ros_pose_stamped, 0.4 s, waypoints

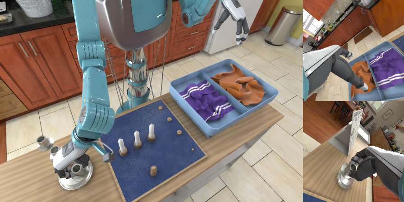R 423 -591 184, 0 0 -100, -35 -93 0, 19, tips 12 32 123, 24 64 124, 5 67 125. L 449 126 372, 0 0 -100, -100 0 0, 96, tips 15 12 123, 21 -106 124, 4 -106 125. Base. Camera 702 -559 713, -46 46 -75, 69 72 2
right_pose: {position: {x: 0.4230, y: -0.5910, z: 0.1843}, orientation: {x: 0.984, y: -0.180, z: 0.002, w: 0.001}}
right_gripper: {position: 0.0188}
right_thumb: {thumb_x: 0.0117, thumb_y: 0.0315, thumb_z: 0.1230}
right_index: {index_x: 0.0238, index_y: 0.0638, index_z: 0.1243}
right_middle: {middle_x: 0.0055, middle_y: 0.0668, middle_z: 0.1251}
left_pose: {position: {x: 0.4489, y: 0.1261, z: 0.3715}, orientation: {x: -0.707, y: 0.707, z: 0.000, w: 0.000}}
left_gripper: {position: 0.0960}
left_thumb: {thumb_x: 0.0151, thumb_y: 0.0120, thumb_z: 0.1231}
left_index: {index_x: 0.0212, index_y: -0.1057, index_z: 0.1242}
left_middle: {middle_x: 0.0041, middle_y: -0.1062, middle_z: 0.1253}
base: {forward: 0.0000, left: 0.0000, turn_left: 0.000}

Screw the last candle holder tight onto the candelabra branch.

right_pose: {position: {x: 0.4223, y: -0.5903, z: 0.1839}, orientation: {x: 0.993, y: -0.121, z: 0.001, w: -0.001}}
right_gripper: {position: 0.0042}
right_thumb: {thumb_x: 0.0174, thumb_y: 0.0643, thumb_z: 0.1082}
right_index: {index_x: 0.0216, index_y: 0.0492, index_z: 0.1193}
right_middle: {middle_x: 0.0052, middle_y: 0.0466, middle_z: 0.1160}
left_pose: {position: {x: 0.4480, y: 0.1265, z: 0.3718}, orientation: {x: -0.707, y: 0.707, z: 0.000, w: 0.000}}
base: {forward: 0.0000, left: 0.0001, turn_left: 0.000}
